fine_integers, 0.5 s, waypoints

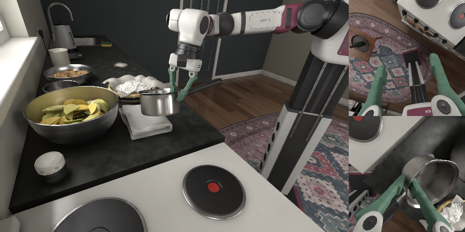R 402 -577 152, 20 -12 -97, -19 -98 9, 4. L 528 -21 381, 0 0 -100, 0 -100 0, 100. Camera 906 -442 398, -82 -23 -52, -30 95 5
40165,-57708,15203,30050,-2753,3242,414,52784,-2113,38085,-31408,-1,15,10000

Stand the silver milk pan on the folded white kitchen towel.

34331,-66295,14010,29733,-3730,3121,45,52741,-2041,38110,-31409,1,-2,10000
